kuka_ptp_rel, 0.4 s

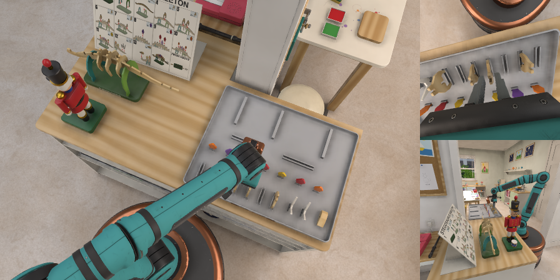R joints 29 -17 130 0 67 -29, 402 -187 84, 0 0 -100, 0 100 0, 22. Base. Camera 136 -189 1146, 32 13 -94, 39 -92 1

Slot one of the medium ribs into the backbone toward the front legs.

PTP_REL {A1 0.00, A2 0.21, A3 0.17, A4 0.00, A5 -0.39, A6 0.00}
